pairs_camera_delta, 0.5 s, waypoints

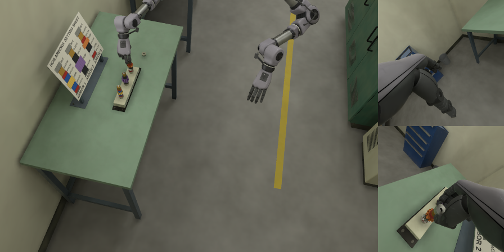R -364 -405 1962, -2 49 87, 6 87 -49, 22, tips 15 28 124, 22 65 125, 5 65 125, -12 41 58, -27 38 54. L 346 -182 1698, -3 50 87, 48 -75 45, 96, tips 15 12 123, 26 -105 124, 5 -106 125, -16 -106 122, -40 -102 103. Base. Camera 1677, 3 -50 -87

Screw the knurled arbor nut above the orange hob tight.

R: position x=+0 y=+1 z=-1 rotation rx=-2.1 ry=+30.7 rz=+55.1 grip=-14 thumb thumb_x=+2 thumb_y=+15 thumb_z=-4 index index_x=-1 index_y=-7 index_z=-2 middle middle_x=+0 middle_y=-7 middle_z=-2 ring ring_x=+0 ring_y=+1 ring_z=-2 little little_x=+0 little_y=+1 little_z=-2 | L: position x=+0 y=+0 z=+0 rotation rx=-0.1 ry=+0.0 rz=+0.0 | base forward=+0 left=+0 turn_left=+0.0
